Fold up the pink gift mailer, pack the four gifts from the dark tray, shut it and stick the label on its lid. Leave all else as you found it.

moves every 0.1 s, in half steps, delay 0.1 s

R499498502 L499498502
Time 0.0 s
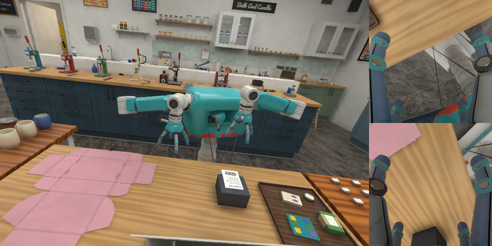C524 R495611425500600500597500525126t500427623i572500623m500572623r428500623e431577454 L578597438500600500403500475126t500573623i573500623m500427623r427500623e646562454

R499494502 L499494502
R500486503e499486502 L500486503e499488502
R500478503e499474504 L500478503e500476503
R500470503e499466504 L500470503e499464504
R499462502e499460504 L499462502e501460506
R500454500e500458503 L500454500e499456504
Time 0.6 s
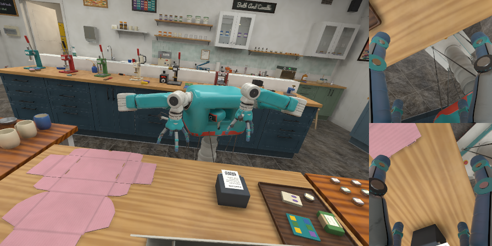C524 R494606425500600500597500525126t500427623i572500623m500572623r428500623e431569455 L578592438500600500403500475126t500573623i573500623m500427623r427500623e646555455

R500448500e502452501 L502446501e498448506
R502448501e502452501 L500448503e501450506
R500450503e500456503 L499452502e499452504
R499454502e500458503 L499456502e499456504
R499460502e500462503 L499460502e500460503
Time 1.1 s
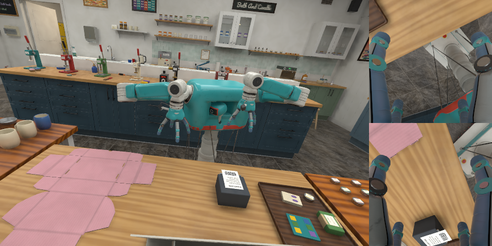C524 R494593425500600500597500525126t500427623i572500623m500572623r428500623e431557455 L578579438500600500403500475126t500573623i573500623m500427623r427500623e646541456

R502458501e499460502 L500458503e500460503
R502456501e500458500 L500454503e500456503
R499454502e500456503 L500454500e500454503
R499452502e500454503 L500452500e500452503
R499452502e500454503 L499452502e500452503
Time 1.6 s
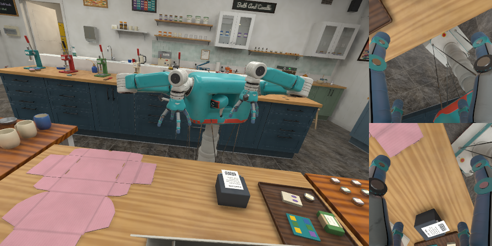C524 R494582425500600500597500525126t500427623i572500623m500572623r428500623e431545456 L578568438500600500403500475126t500573623i573500623m500427623r427500623e646529457

R502452501e499454502 L500452503e500452503
R502452501e500454500 L500452503e500454503
R499454502e499456502 L500456500e500456503
R499458502e499460502 L500458500e499458502
R499458502e499460502 L499456502e499458502
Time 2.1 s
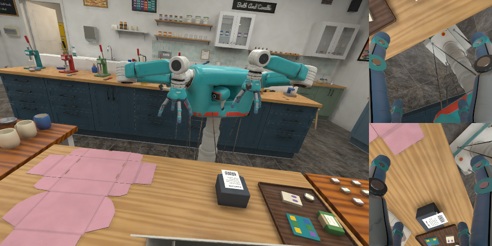C524 R494570425500600500597500525126t500427623i572500623m500572623r428500623e431533456 L578556438500600500403500475126t500573623i573500623m500427623r427500623e646517458

R499458502e499460502 L500458503e500460500
R499452502e500456500 L500454503e500456500
R502450501e500452500 L499450502e499452502
R502452501e500454500 L500452500e499454502
R499458502e499458502 L502458501e502458501
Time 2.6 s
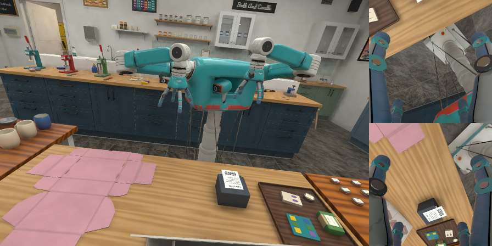C524 R495558425500600500597500525126t500427623i572500623m500572623r428500623e431521456 L578545438500600500403500475126t500573623i573500623m500427623r427500623e646505458

R499456502e499458502 L500454503e502456501
R500454503e499456502 L499452502e499456502
R500458503e500460500 L499458502e500462500
R499460502e499460502 L499460502e500460500
R499460502e499456502 L499460502e500458500
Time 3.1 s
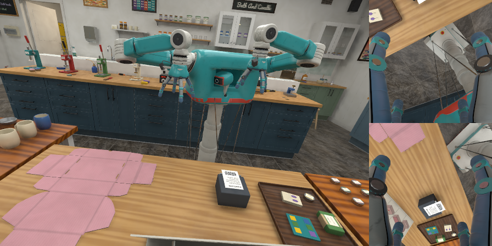C524 R495547425500600500597500525126t500427623i572500623m500572623r428500623e431510456 L578534438500600500403500475126t500573623i573500623m500427623r427500623e646493458

R500464503e499458502 L500464503e503460500
R500472503e499468502 L500474503e503470500
R500482503e499482502 L500482500e500482500
Re499492502
hold
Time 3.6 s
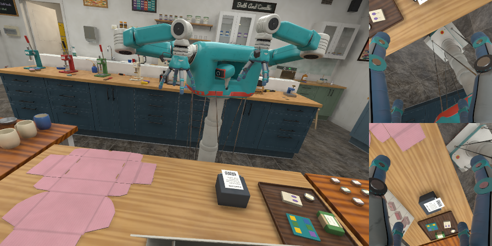C524 R495541425500600500597500525126t500427623i572500623m500572623r428500623e431502457 L578527438500600500403500475126t500573623i573500623m500427623r427500623e646487458

L500496503
hold
hold
R500496500 E494501
E508506
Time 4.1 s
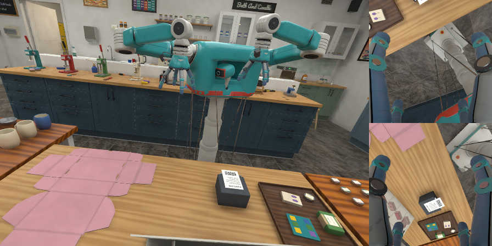C524 R495541425500600500597500525126t500427623i572500623m500572623r428500623e431502457 L578527438500600500403500475126t500573623i573500623m500427623r427500623e646487458

E535515
E573527
E607538
E631546
E641550
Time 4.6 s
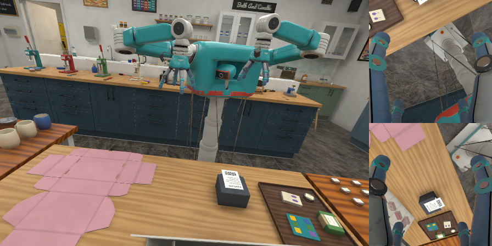C524 R495541425500600500597500525126t500427623i572500623m500572623r428500623e431502456 L578527438500600500403500475126t500573623i573500623m500427623r427500623e646487458

E639549
E623544
E596534
E561522
hold
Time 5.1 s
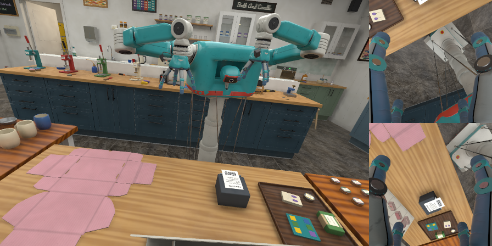C524 R495541425500600500597500525126t500427623i572500623m500572623r428500623e431502456 L578527438500600500403500475126t500573623i573500623m500427623r427500623e646487458

hold
hold
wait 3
E499500
E487500
E461500
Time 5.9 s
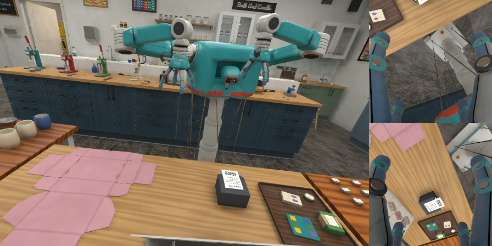C524 R495541425500600500597500525126t500427623i572500623m500572623r428500623e431502456 L578527438500600500403500475126t500573623i573500623m500427623r427500623e646487458

E428500
E396500
E375500
E366500
E373500
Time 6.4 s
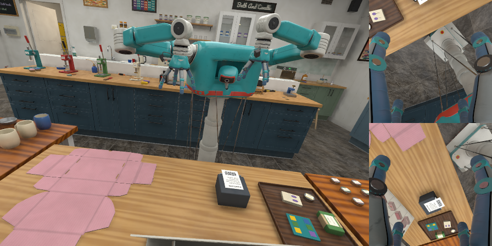C524 R495541425500600500597500525126t500427623i572500623m500572623r428500623e431502456 L578527438500600500403500475126t500573623i573500623m500427623r427500623e646487458

E394500
E427500
hold
hold
hold
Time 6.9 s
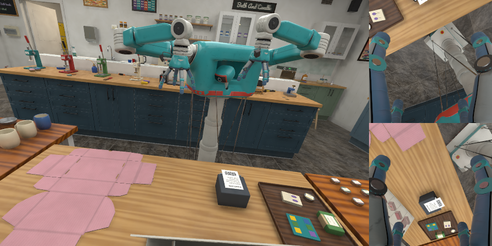C524 R495541425500600500597500525126t500427623i572500623m500572623r428500623e431502456 L578527438500600500403500475126t500573623i573500623m500427623r427500623e646487458

hold
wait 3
E507502
E529507
E561514
E594522
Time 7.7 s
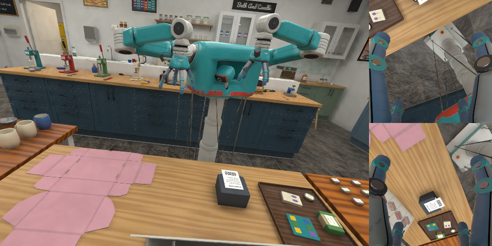C524 R495541425500600500597500525126t500427623i572500623m500572623r428500623e431502456 L578527438500600500403500475126t500573623i573500623m500427623r427500623e646487458

E621529
E637533
E640534
E628531
E604525
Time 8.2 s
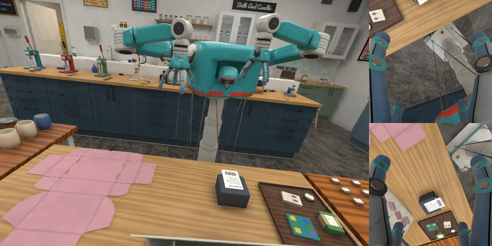C524 R495541425500600500597500525126t500427623i572500623m500572623r428500623e431502456 L578527438500600500403500475126t500573623i573500623m500427623r427500623e646487458

E569516
hold
hold
hold
hold
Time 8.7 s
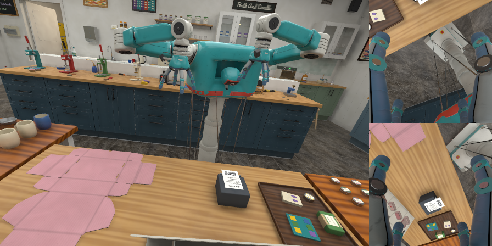C524 R495541425500600500597500525126t500427623i572500623m500572623r428500623e431502456 L578527438500600500403500475126t500573623i573500623m500427623r427500623e646487458

hold
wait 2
B500500498
B500500494
B500500488
B500500481
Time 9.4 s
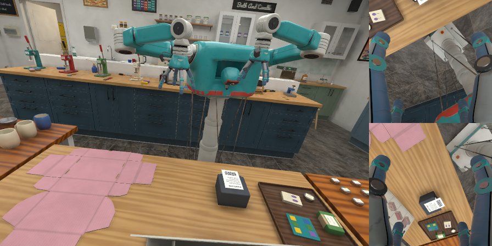C524 R494541426500600500597500524126t500427623i572500623m500572623r428500623e430502458 L577527437500600500403500476126t500573623i573500623m500427623r427500623e646487457

B500499475
R497496505 L497496505 B500498470
L498498502 B500497465
B500496461
B500495455
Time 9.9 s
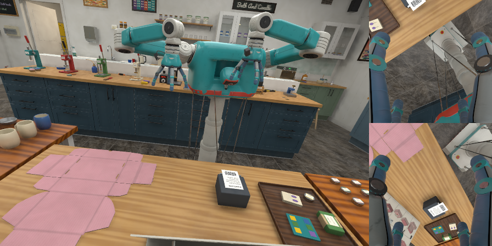C524 R483541435500600500599500513126t500427623i572500623m500572623r428500623e425502474 L568527437500600500401500487126t500573623i573500623m500427623r427500623e638487448

B500494450
B500493447
R498498502 B500491444
B500489439
L498496502 B499487435
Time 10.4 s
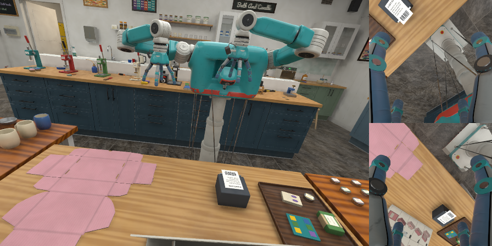C524 R468541453500600500600500491126t500427623i572500623m500572623r428500623e419502505 L551527437500600500400500509126t500573623i573500623m500427623r427500623e622487433

L498496502 B499485434
B499483429
B500480426
B500478423
B501476423
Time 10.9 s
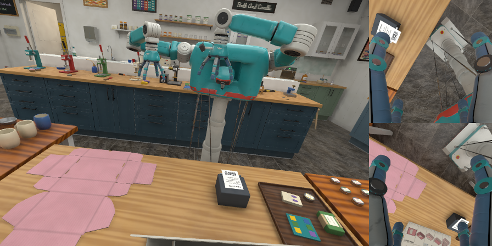C524 R455541481500600500594500465126t500427623i572500623m500572623r428500623e422502544 L531527443500600500406500535126t500573623i573500623m500427623r427500623e598487420

R501496502 B502473421
B504471419
L498498501 B505468420
B506466427
B506463435
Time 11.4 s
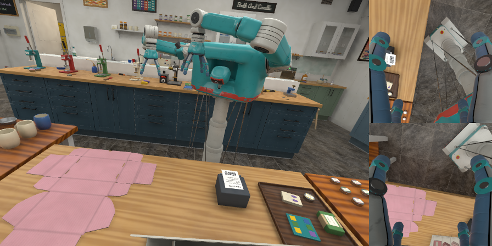C524 R450541518500600500576500435126t500427623i572500623m500572623r428500623e439502588 L508527458500600500423500564126t500573623i573500623m500427623r427500623e564487413

B506461434
B506459436
R499498501 B505456438
B504454439
B504451441
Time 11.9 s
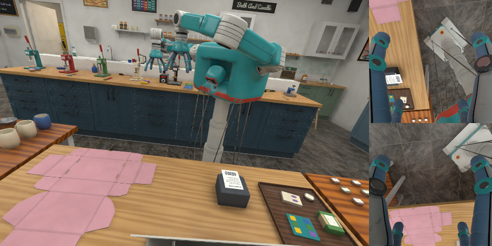C524 R454541550500600500553500415126t500427623i572500623m500572623r428500623e466502620 L491527475500600500447500585126t500573623i573500623m500427623r427500623e530487415

B503449444
B503446446
B503444449
B502442452
B501440455
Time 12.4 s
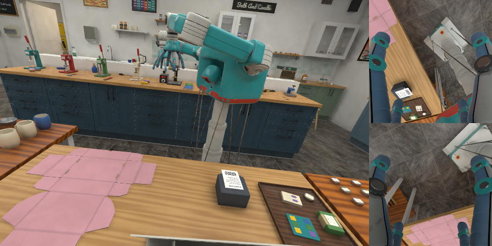C524 R465541576500600500528500404126t500427623i572500623m500572623r428500623e496502640 L480527493500600500472500596126t500573623i573500623m500427623r427500623e502487425

L502496501 B501437460
B501435465
B500433469
R498498500 B500432473
B499430479
